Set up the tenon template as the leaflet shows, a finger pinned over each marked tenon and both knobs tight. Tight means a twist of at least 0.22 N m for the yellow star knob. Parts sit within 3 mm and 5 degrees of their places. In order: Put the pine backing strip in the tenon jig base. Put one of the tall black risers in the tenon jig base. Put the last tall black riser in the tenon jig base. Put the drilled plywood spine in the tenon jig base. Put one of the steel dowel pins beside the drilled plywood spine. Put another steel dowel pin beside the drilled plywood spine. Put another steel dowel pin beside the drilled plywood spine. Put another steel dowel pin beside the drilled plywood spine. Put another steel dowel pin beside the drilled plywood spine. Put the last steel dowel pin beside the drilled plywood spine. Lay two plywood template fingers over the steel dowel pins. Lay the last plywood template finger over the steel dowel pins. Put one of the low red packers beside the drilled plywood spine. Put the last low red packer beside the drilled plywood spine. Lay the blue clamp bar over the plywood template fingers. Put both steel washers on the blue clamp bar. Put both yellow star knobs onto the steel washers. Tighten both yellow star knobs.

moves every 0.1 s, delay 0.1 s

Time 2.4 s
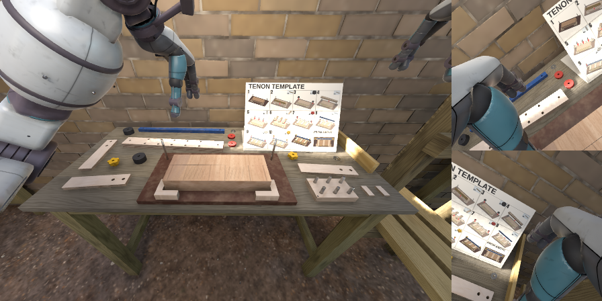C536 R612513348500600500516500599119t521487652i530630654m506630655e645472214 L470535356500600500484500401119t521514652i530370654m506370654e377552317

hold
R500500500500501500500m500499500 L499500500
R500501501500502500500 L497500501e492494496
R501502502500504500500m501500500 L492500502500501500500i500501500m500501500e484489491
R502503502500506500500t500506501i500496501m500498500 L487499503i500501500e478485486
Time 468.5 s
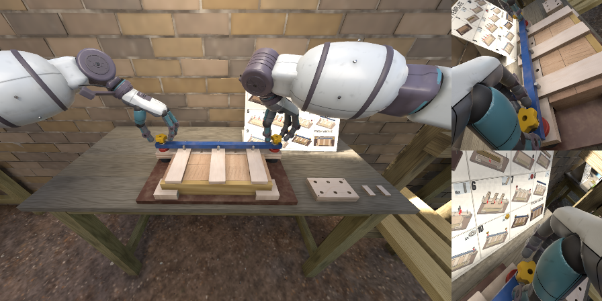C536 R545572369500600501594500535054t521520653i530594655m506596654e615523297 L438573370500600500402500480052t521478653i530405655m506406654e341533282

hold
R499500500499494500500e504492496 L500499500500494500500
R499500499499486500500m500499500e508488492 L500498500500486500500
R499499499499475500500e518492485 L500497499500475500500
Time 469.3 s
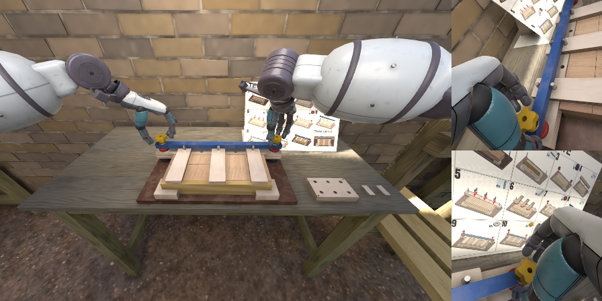C536 R545572369501600499557500582053t521521653i530595655m506594654e628520287 L438572370500600499431499428053t522479653i530405655m506406654e337531275

R501501499500459501500e532512470 L501501500501459500500
R501499499500458502500e529511470 L501499500501458500500
R501501499500458502500e527512471 L501500500501458501500
R501499499501457502500 L501500501501457501500
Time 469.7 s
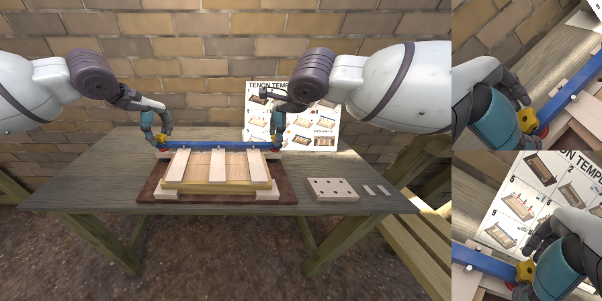C536 R545573369502600499501501600053t521521653i530595655m506594654e639524276 L438572370501600500483500401053t522479653i530405655m506406654e339529278

R501501499500457502500 L501501501500457501500
R502501500500458502500 L501502501500458501500
R502500501500460502500 L502501501500460502500
R501499500500461502500e501511500 L501501501499460502500e530491538
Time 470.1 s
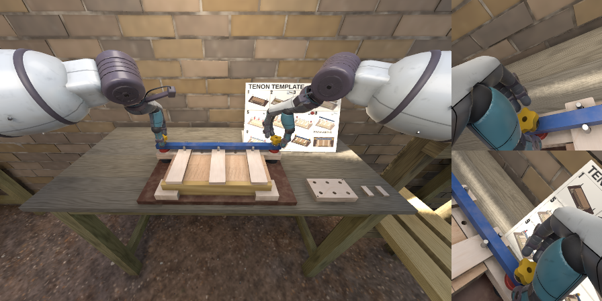C536 R545573368502600500444501583053t521521653i530595655m506594654e643530270 L439573370502600501542500409053t522479653i530405655m506406654e347527290

R501500500499460502500 L501500500499460502500e531490537
R501499500499460501500t500501500i499497499m500499500e496508507 L500500500499460502500t500498500i500502500m500501500e532480532
R500500501499465501500t500505500i499494499m500496500e488515516 L500500501499464502500t500495500i500505500m500504500e530471525
R500500501499471501500i500495500e487515517 L500499501499471502500i500505500e526469519
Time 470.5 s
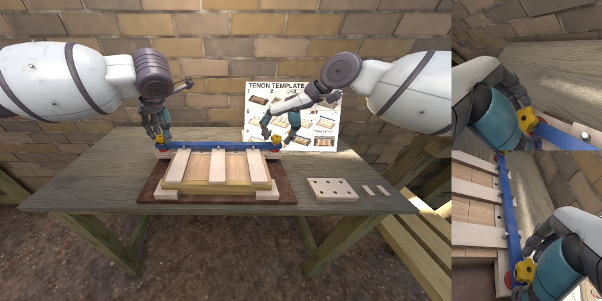C536 R545572368501600501409500542049t521523653i530592654m506593654e641534274 L439572370501600501583499444049t522477653i530407655m506407654e359519302

R500501500499483501500i500496500m500496500 L500498501499483502500t500496500i500505500m500504500e517479511
R500501499499493500500t500504500i500497500m500496500 Lt500497500i500505500m500504500
Ri500496500m500496500 Lt499497500i500505500m500504500
R499498500t500504500i500496500m500496500 L500499499500500500500t499497500i500505500m500504500
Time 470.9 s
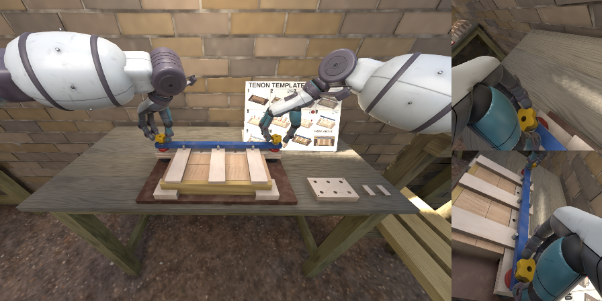C536 R545572368500600500404500527039t522528653i530587654m506588654e639536277 L439572370500600500591500458039t522473653i530414655m506412654e363514304

Rt500504500i500496500m500496500 Lt500497500i500505500m500504500
Rt500504500i500496500m500496500 Lt500497500i500502500m500504500
Rt500504500i500496500m500496500 Lt500496500i500500499m500504500
Rt500504500i500501500m500496500 Lt500496500m500499500
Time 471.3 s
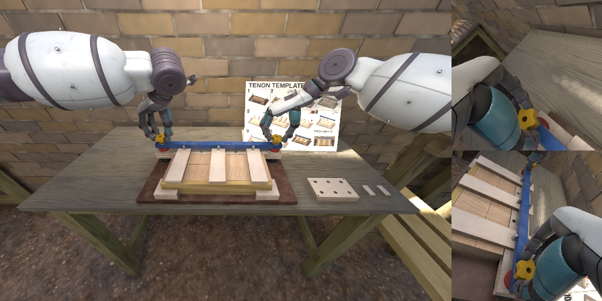C536 R545572368500600500404500527031t522532653i530583654m506583654e639536277 L439572370500600500591500458033t521469653i530416655m506416654e363514304

Rt500499500m500496500 Lt500496500
R500500500500505500500m500496500 L500500500500505500500t500496500i500499500
R500501500500513500500t500505499i500497500m500499500 L500500500500512500500t500496500i500498500
R500501500500523500500t501514497i500491498m500498499 L500501500500522500500t500501500
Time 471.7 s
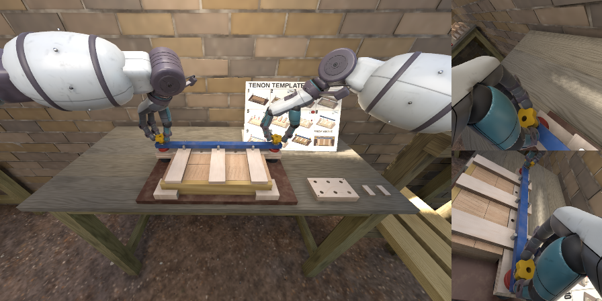C536 R545572368500600500406500535030t521531653i530584654m506580654e639536276 L439572370500600500587500451031t522466653i530414654m506414654e361514303

R500501500500532500500t502520495i500487497m500496498 L500501499500532500500t500493498i500504499m500503499
R499500500501538500500t502521494i499486496m500495497 L499501499500538499500t501486496i500510498m500506498
R499500500501540500500m500494498 L499501500500540499500t502480494i500513497m500508497
R498500500501540500500 L499501500500540499500t501482495m501508498
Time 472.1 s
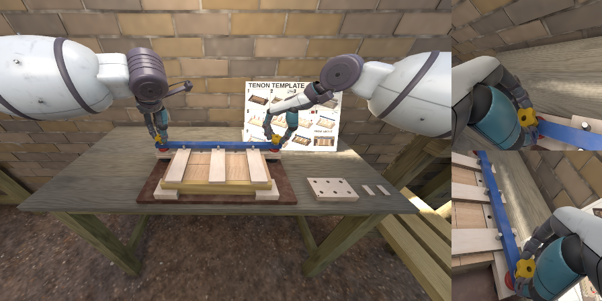C536 R545572368500600499435501576025t522535653i530582654m505579653e644531270 L439572370499600499553500415026t522463652i530418653m505416654e351519293

R499500501500539500500 L499501500501540499500t501482495
R499501501500539500500 L499501500501540498500i499509498
R499501501500540499500 L499502500500540498500
R499501502500540499500 L499502500500540498500
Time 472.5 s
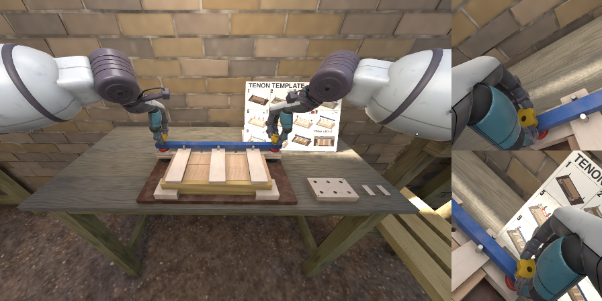C536 R545572368499600499486500599025t522535652i530582654m505579654e642528273 L439572369499600500499500400026t521463653i530418653m506416654e341525281

R499502502500540499500 L499501501500540498500
R499502502500540499500 L499501501500540498500
R499502502500540498500 L499502501500540499500
R500502502499540498500 L499502501500540499500
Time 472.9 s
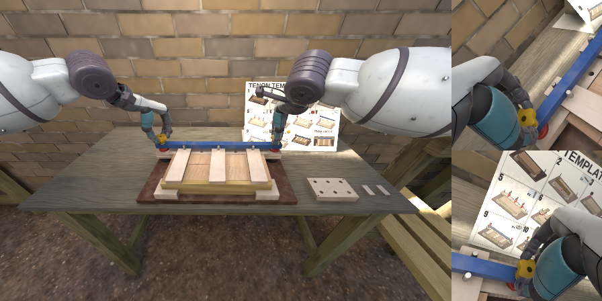C536 R545572369499600501542500591024t522535653i530581654m505579654e633526283 L438572369499600500445500417025t521463653i530419654m506416654e337529275

R500502502499540499500 L499501502499540499500
R500502502499540499500 L499501502499540499500
R500503502499538499500 L500502502499538499500
R500502501498533498500 L500502502499533499500
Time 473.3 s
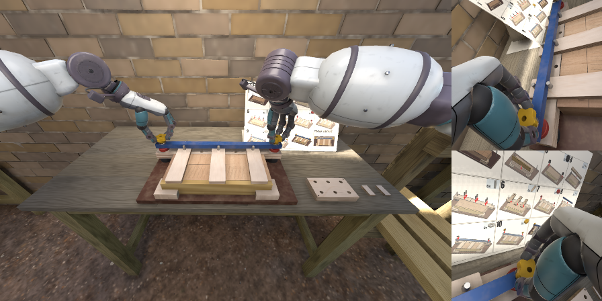C536 R545572369498600501584500555024t521535653i530581654m505579654e621526294 L438572369499600501409500459025t522463653i530418654m506417654e339531278

R500502501498524498500 L501501502499525499500
R500502501498513499500 L501501502499513500500
L501501501499504500500
hold
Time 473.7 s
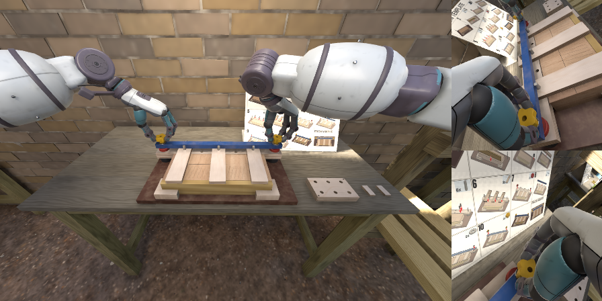C536 R545572369500600501594500534024t521535652i530581654m505579654e615523297 L438572370500600501402500481025t522464653i530418654m506417654e341532282

Rt501516496i500489497m501496498
Rt501518495m501495498e499490499 L500501501500500500500
hold
hold
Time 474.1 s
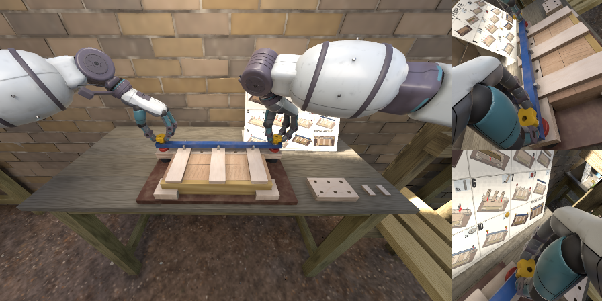C536 R545572369500600500594500534024t521535652i530581654m505579653e615520297 L437572370500600501402500481025t522463653i530418654m506417654e341532282

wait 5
Rt501515497i499490498m501496499 Lt500484496i500508498m500504499
Rt500506499i500496499m500498500 Lt500493498i500503499m500502499
Rt500499500i500501500m500501500 Lt500501500i500499500m500499500
hold
Ri500501500 Lt500501500i500499500m500499500
Rt500500499i500501500m500502500 Lm500499500
Rt500498500i500503500m500503500 Lt500502500i500498500m500497500
R500502501500500500500t500494500i500507500m500509500 Lt499508500i499493500m500493500
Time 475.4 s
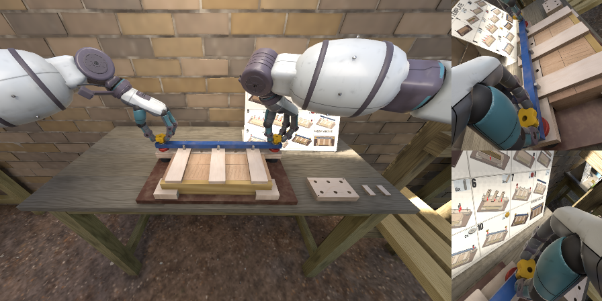C536 R545572369500600500594500534029t521533652i531583654m505581653e615520297 L437572370500600501402500481029t523466653i530416654m506415654e341532282

Rt500489500i499511500m501513500 Lt499514500i499487500m500490500
R500500500t500490501m501513501 L500500500t499512500i500490500m500493500
Rm501506501 Lt499506500i500495500
Li500501500
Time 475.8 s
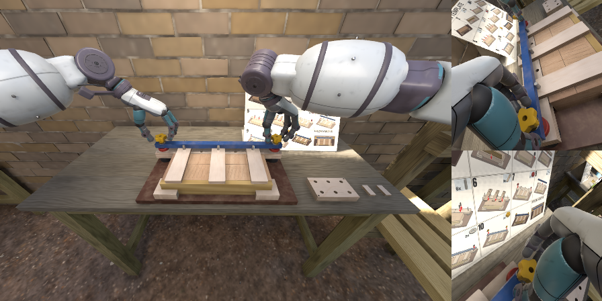C536 R545573369500600500594500534051t521523653i530594654m506594654e615520297 L437572369500600501402500481053t522478653i530405654m506406654e341532282

Rt501500500
R500498500500494500500e503491496 L500499500500494500500i500501500
R500496501500485500500e509487491 L500499500499486500500i500500501
R500496500500475500500e518490484 L500498499499475500500
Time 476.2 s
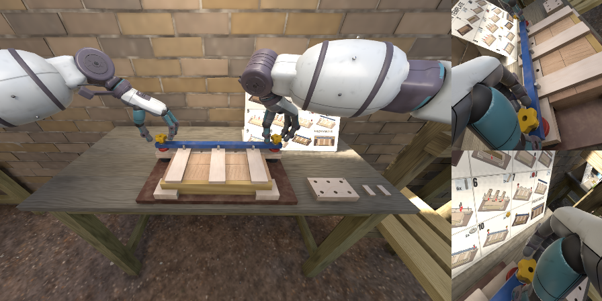C537 R545572369500600500592500540052t521522653i530594654m506594654e616517295 L437572369500600500403500475052t521479653i530406654m506406654e340532280

R500499499500466500500e527498479 L500499499500466500500
R500499499501461501500e532502474 L501498499501461500500
R500499499501459501500e534506471 L502499499501459500500
R501501499500459501500e533510471 L502500499501459500500
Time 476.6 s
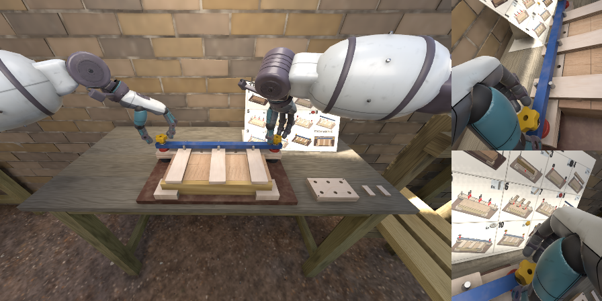C536 R545572369501600500563500578052t522522653i530594654m506594654e628517286 L437572369500600499426499433053t521479653i530406655m506406654e337531275

R501501500500459501500 L501500500501459500500
R500499500500458502500e530512470 L501499501501459500500
R500500499501458502500e526511472 L501499501501458501500
R501500499501458502500 L502499501501458501500
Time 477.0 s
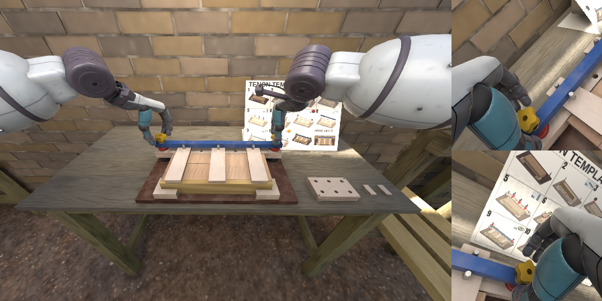C536 R545571368501600499508501600052t522522653i530594654m506594654e639521275 L438571369501600499476499403053t521479653i530406655m506406654e338529277

R502501499500458502500 L501500501501458501500
R502501500500459502500 L501501501500459502500
R501500501500460502500 L501500501499460502500
R500501501500461501500e501513501 L501500501499461502500
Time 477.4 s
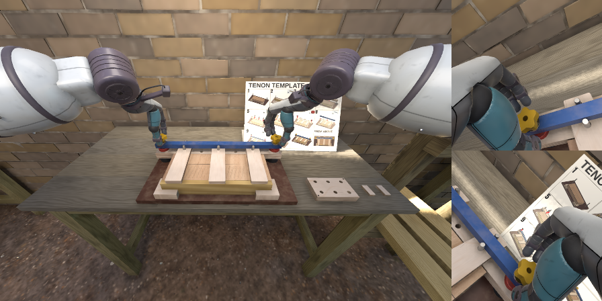C536 R545572368501600500451501587052t522522653i530594654m506594654e643527270 L438572369501600500534500406053t521479653i530406655m506406654e347526289

R501500500500461501500e497512506 L501500501500461502500
R500499500499461501500t500501500m500499500e493515511 L501500501500461502500t500499500i500502500e531483533
R501499501499465501500t500505500i500496500m500496500e489515515 L501499501499465502500t500496500i500505500m500504500e530471526
R500500501499470501500m500495500e488512516 L500498501499470502500t500495500i500506500e527467519
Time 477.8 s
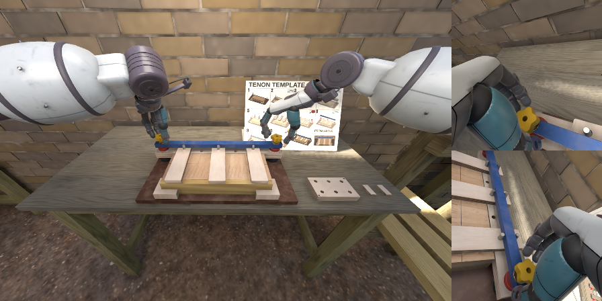C536 R545571368501600501413500549052t522522653i530594654m506594654e641532274 L438572370501600501579499438052t521478653i530407655m506406654e358520301

R500501500499480501500t500505500i500496500m500495500e491508512 L500500500499480501500i500506500m500504500e518478512
Rt500504500i500496500m500495500 Lt500496500i500506500m500504500
Rt500504500m500495500 Lt500497500i500506500m500504500
Rt500504500i500496500m500495500 L499500499t500497500i500506499m500504500
